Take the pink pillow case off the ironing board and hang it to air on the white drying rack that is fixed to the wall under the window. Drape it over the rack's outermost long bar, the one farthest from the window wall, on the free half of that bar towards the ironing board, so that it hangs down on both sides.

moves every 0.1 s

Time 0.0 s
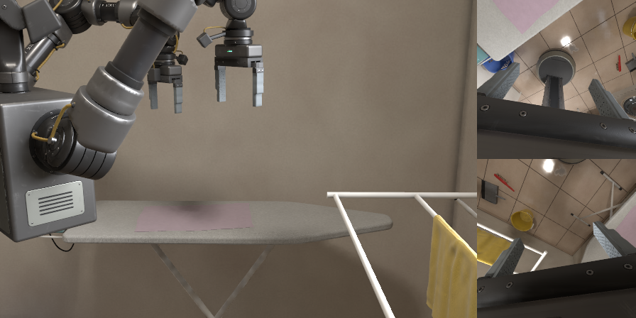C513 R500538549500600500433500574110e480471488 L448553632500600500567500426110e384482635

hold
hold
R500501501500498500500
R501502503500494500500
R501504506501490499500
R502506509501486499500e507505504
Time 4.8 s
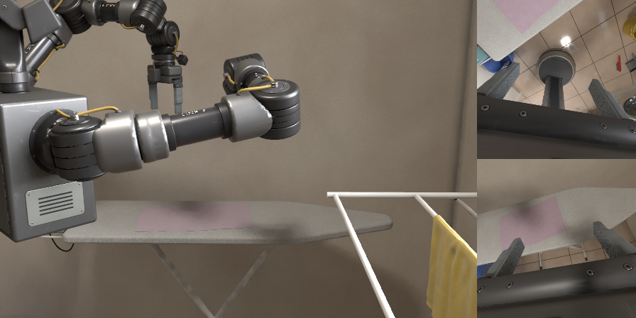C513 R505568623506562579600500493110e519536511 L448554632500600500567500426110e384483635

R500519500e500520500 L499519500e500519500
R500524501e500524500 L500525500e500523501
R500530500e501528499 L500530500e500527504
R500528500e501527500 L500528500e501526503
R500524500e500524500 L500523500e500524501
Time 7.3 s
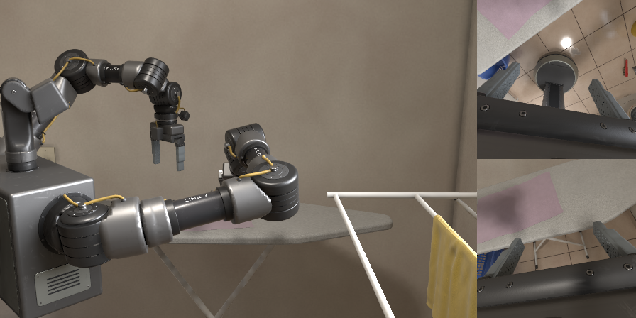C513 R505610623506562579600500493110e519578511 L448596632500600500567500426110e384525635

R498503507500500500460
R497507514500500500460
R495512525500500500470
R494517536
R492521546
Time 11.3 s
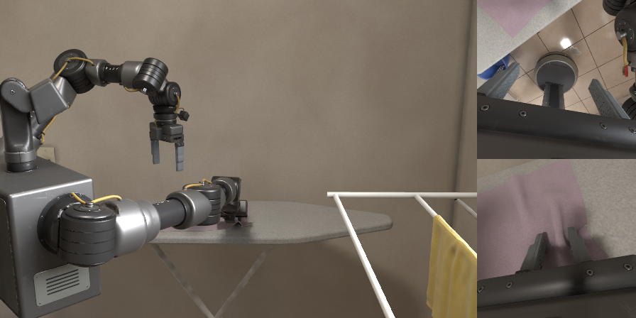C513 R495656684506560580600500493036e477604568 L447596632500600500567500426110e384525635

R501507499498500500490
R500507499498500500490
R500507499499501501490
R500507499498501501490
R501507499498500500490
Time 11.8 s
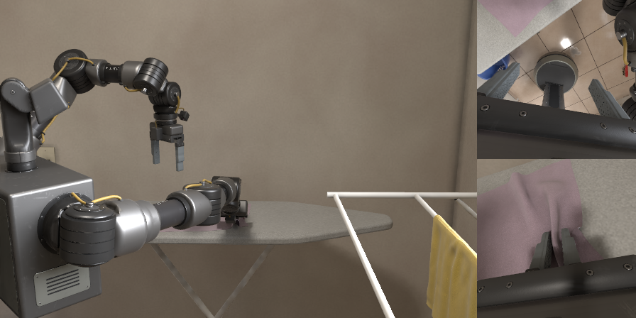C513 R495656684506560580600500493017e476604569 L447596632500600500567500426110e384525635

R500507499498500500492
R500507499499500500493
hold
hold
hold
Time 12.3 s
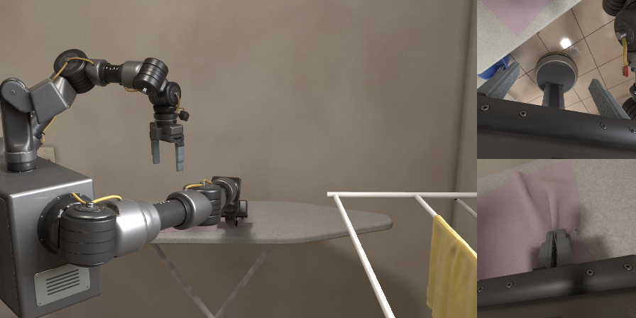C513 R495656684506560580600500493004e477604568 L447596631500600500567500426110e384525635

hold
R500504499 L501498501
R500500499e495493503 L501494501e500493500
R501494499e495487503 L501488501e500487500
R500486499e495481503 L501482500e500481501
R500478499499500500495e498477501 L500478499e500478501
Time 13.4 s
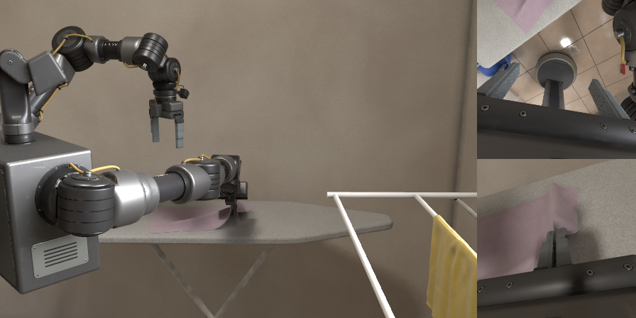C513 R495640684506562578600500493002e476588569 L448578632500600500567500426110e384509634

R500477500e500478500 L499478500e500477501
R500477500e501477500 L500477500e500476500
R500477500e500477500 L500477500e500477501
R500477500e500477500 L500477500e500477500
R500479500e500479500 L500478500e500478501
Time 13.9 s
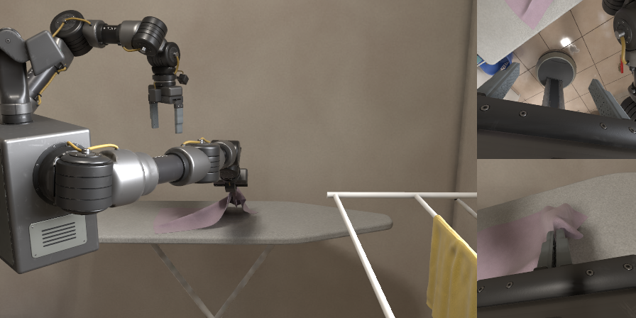C513 R495629684506562578600500493002e476577569 L447567632500600500567500426110e384498634

R499479500e501479499 L500478500e500478501
R500477500e501478499 L500477499e500477500
R500477500e501477499 L500477499e500477500
R500477500e500477500 L500478500e500477500
R500479500e500479500 L500479500e500478501
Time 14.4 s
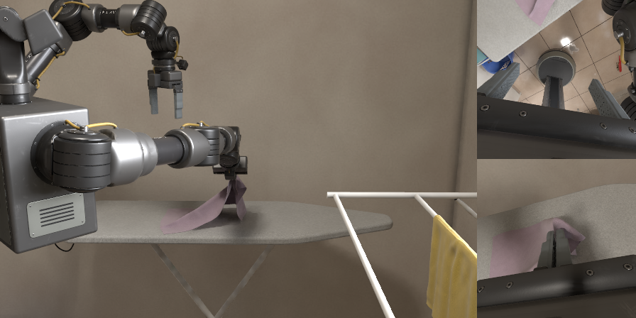C513 R495618684506562578600500493002e476566569 L448556632500600500567500426110e384487634

R500477500e501478500 L500478500e500478501
R500477500e501478499 L500477500e500477500
R500476500e501477499 L500477500e500477500
R500478499e500478500 L499478499e500477500
R500478500e500478500 L500477499e500477501
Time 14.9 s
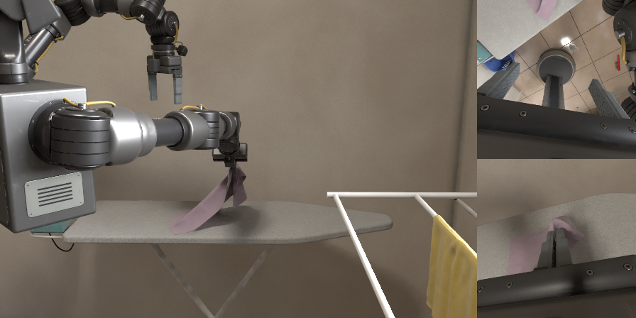C513 R495608684506562578600500493002e476556569 L447546632500600500567500426110e384477634

R500478500e500478500 L500477500e500477501
R500477500e500477500 L500477500e500477500
R500478500e501478499 L500478500e500477501
R500479500e500478500 L500479500e500478502
R500483500e498481500 L500483499e500480504
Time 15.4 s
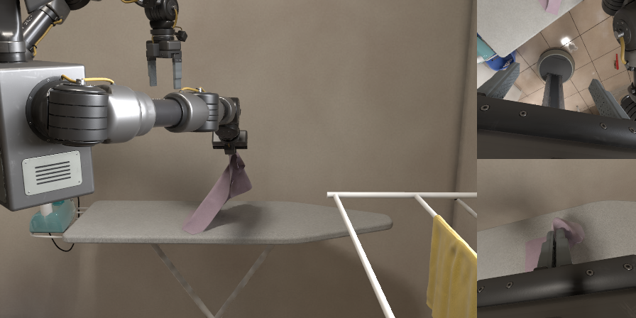C513 R495597684506562578600500493002e476545569 L448535632500600500567500426110e384466634

R500488500e498487500 L500489500e500486504
L500495500e500492502
hold
hold
hold
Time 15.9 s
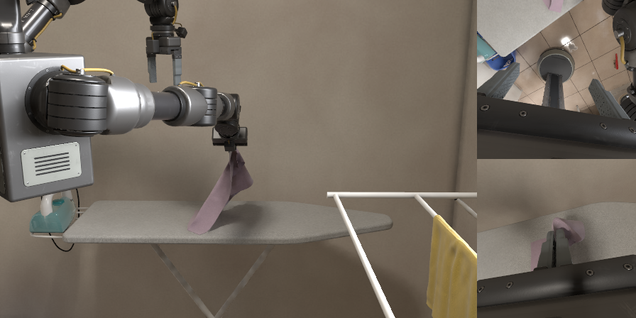C513 R495596684506562578600500493002e475542569 L448534632500600500567500426110e384462635

hold
hold
hold
R500496496
R501493490 L500499500
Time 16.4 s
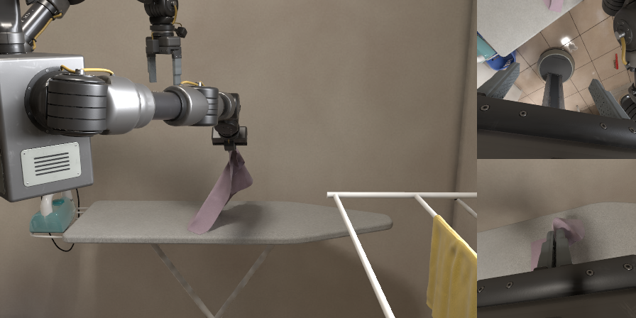C513 R495595683506562578600500493002e476541569 L447534632500600500567500426110e384462635

R504486481
R506481473
R508476464
R508473457
R509473451500501500500
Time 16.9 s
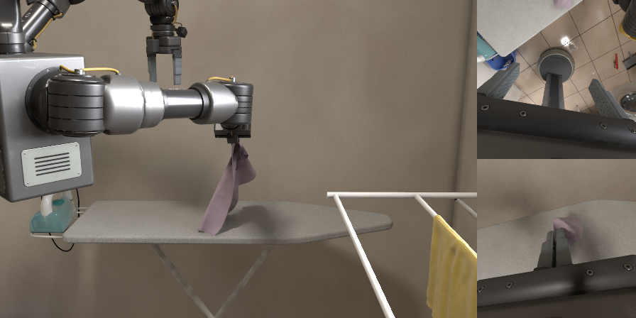C513 R498585668506562579600500492002e496537553 L448533632500600500567500426110e384462635

R510475448499502501500
R511477444498503501500
R512479442498503501500
R512480440498504500500
R512480440498504501500
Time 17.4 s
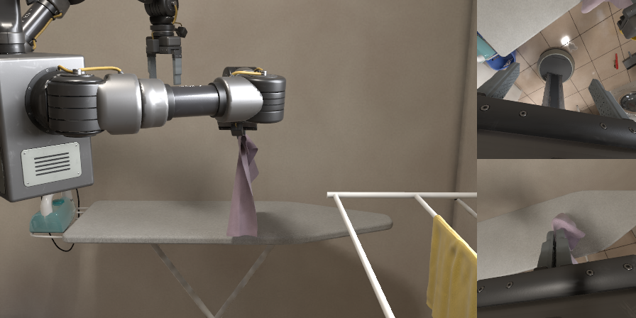C513 R503575641511563577599500487002e513532530 L448533632500600500567500426110e384462635

R512479441498504501500
R512480440498504501500
R512480440498504501500
R512481440498504501500
R512482440498504501500
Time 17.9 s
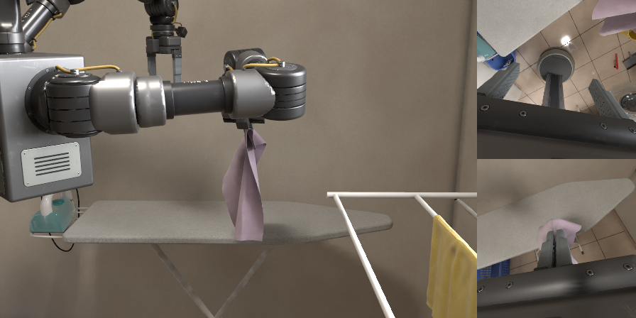C513 R508565613515564575598501480002e521526507 L448533632500600500567500426110e384462635

R513483440498504500500e506483447
R513486439497504500500
R513489438497504501500
R512493438498504501500
R513496437498504501500
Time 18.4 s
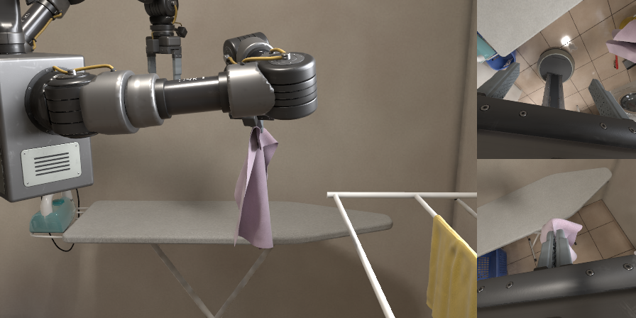C513 R514560584519566572597500474002e522521480 L448533632500600500567500426110e384462635

R513496436498503501500
R513497436498503501500
R513497436498503501500
R513497437498504501500
R513497438498504501500
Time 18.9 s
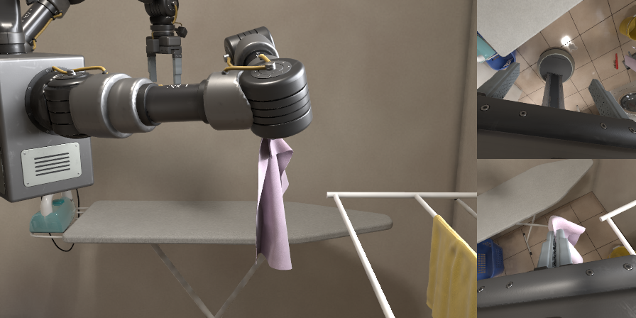C513 R520558555523568569595500469002e514522450 L448533632500600500567500426110e384462635

R512497438498504500500
R512497437499503500500
R513497437499503501500
R514497439499503501500
R516497441499503501500
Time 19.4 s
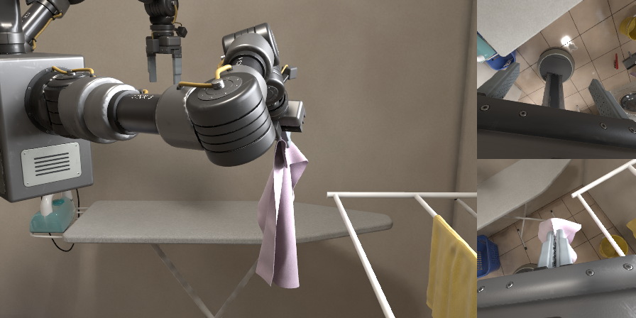C513 R526557525526570567593500464002e497526424 L448533632500600500567500426110e384462635

R519498447499503500500
R523500453e474509476
R527501459
R529502464
R528502469
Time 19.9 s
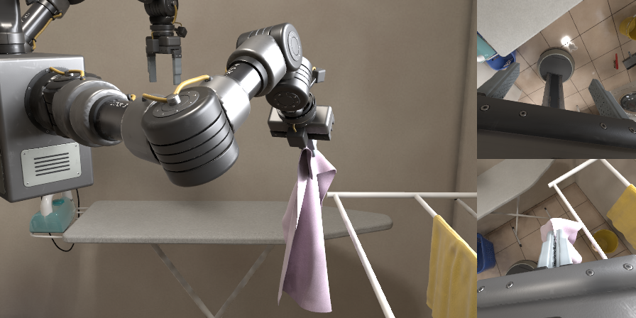C513 R537557505527570566593500462002e485529413 L448533632500600500567500426110e384462635

R525501473499501500500
R519501480
R512500487
R506500494
hold
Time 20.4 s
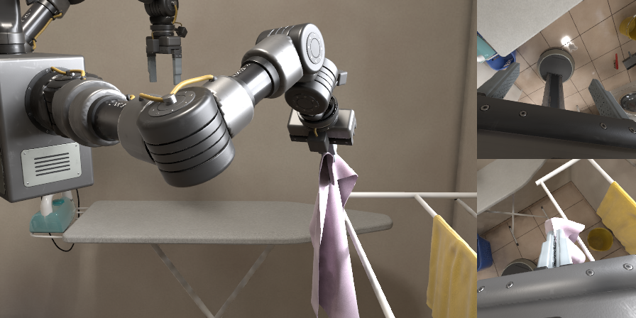C513 R544557497527571565592500462002e484529412 L448533632500600500567500426110e384462635

hold
hold
hold
R504500500
R510500500
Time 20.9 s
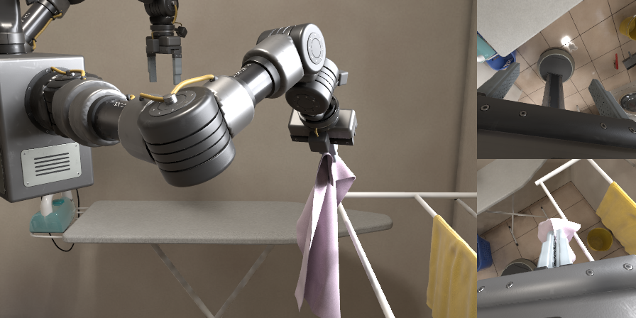C513 R545558497527571565592500462002e484529412 L448533632500600500567500426110e384462635

R520501499
R529502499
R538504499
R544506499
R546509499
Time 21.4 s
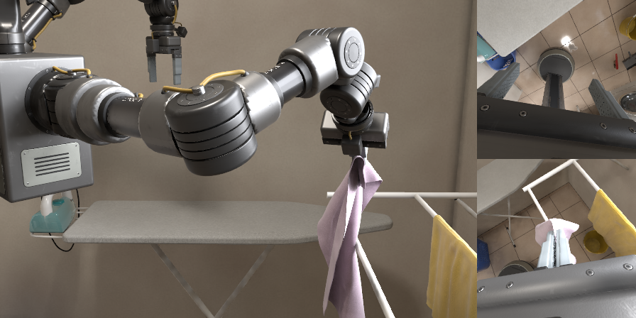C513 R561559496526571566593500462002e491527418 L448533632500600500567500426110e384462635

R545512498
R541517498
R536522498
R529528499 L499500500
R523532499
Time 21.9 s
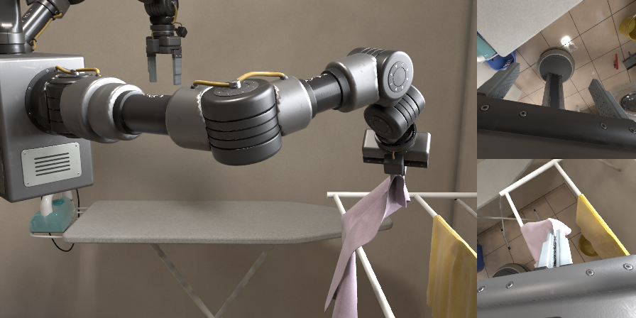C513 R578569496527571566593500462002e501527428 L448533632500600500567500426110e384462635

R516536500
R510536499
R505535500
R502533499
R499531500
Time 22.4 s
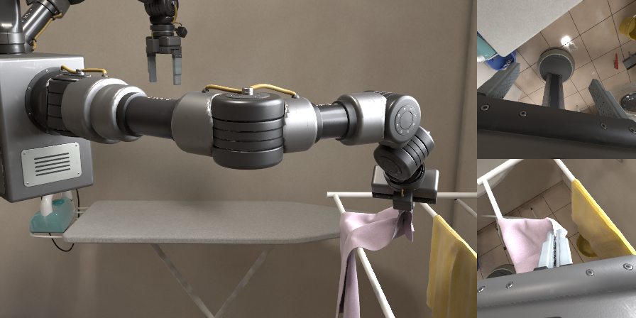C513 R582586495527571565592500462002e503531430 L448533632500600500567500426110e384462635

R497529500
R497525501
R497521500
R497515500
R498510500
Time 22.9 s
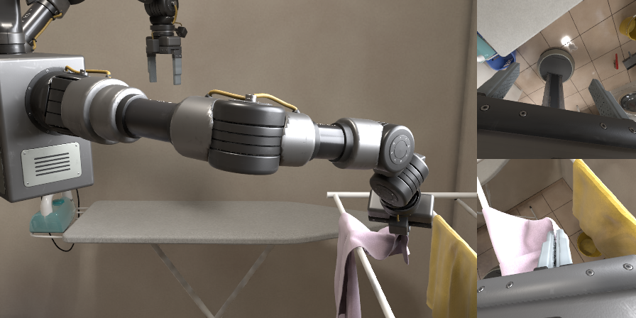C513 R581596496527571565592500462002e502533430 L448533632500600500567500426110e384462635

R499505500
hold
hold
hold
hold
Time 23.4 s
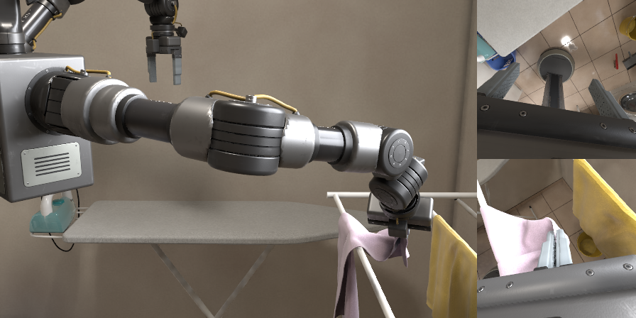C513 R581597496527571565592500462002e502533430 L448533632500600500567500426110e384462635

R500500500500500500540
R500500500500500500540
R500500500500500500536
hold
hold
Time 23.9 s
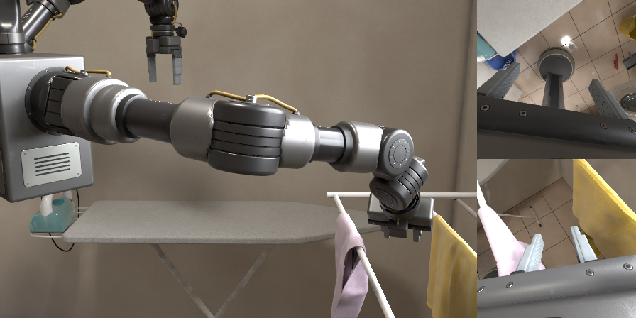C513 R581597495527571565592500462044e502533430 L448533632500600500567500426110e384462635

hold
R499499500
R499496500
R499492500
R500484500
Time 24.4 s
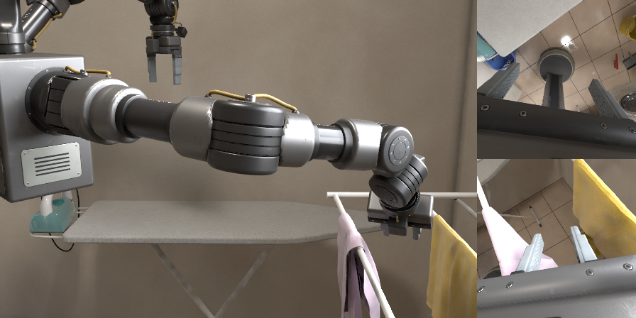C513 R581596495527571565592500462044e502533430 L448533632500600500567500426110e384462635

R500476500500500500540
R499467500500500500540
R498461500500500500540
R495457500500500500540
R491456501500500500539
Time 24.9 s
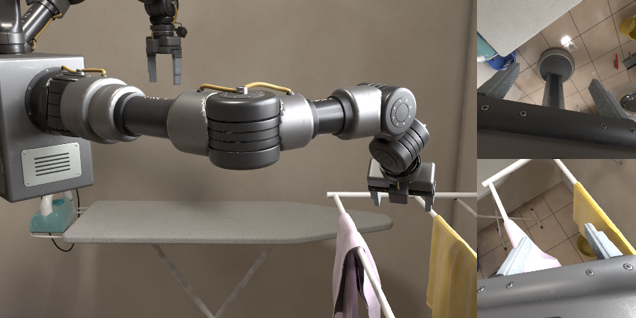C513 R580579495528570565592500461087e501530428 L448533632500600500567500426110e384462635

R484456501
R479457501
R476459501
R477464501
R482472501
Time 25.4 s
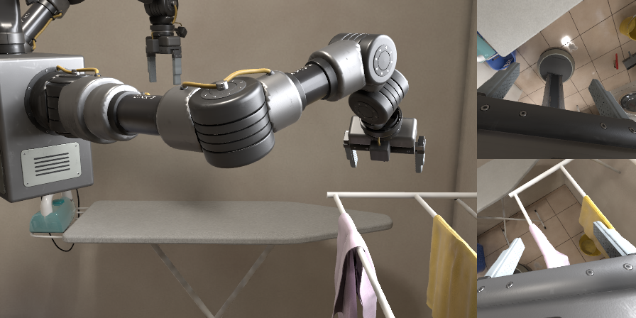C513 R570560496528570565592500461110e498527424 L447533632500600500567500426110e384462635

R487481500
R493490500
hold
hold
hold
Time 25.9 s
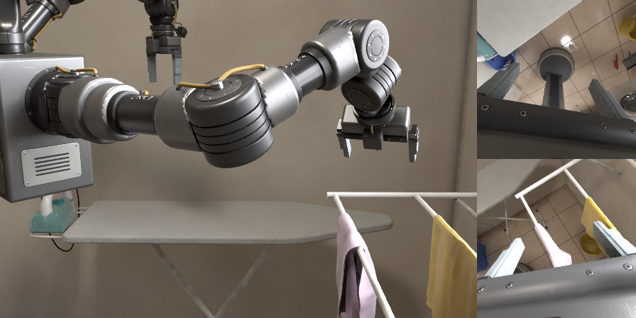C513 R568556496527571565592500461110e497526423 L448533632500600500567500426110e384462635

hold
hold
hold
hold
hold
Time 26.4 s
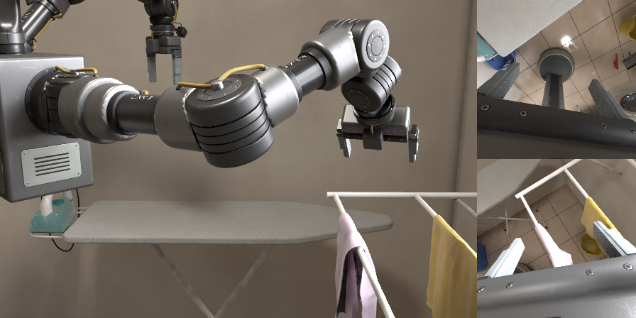C513 R568556496527571565592500462110e497526423 L448533632500600500567500426110e384462635

hold
hold
hold
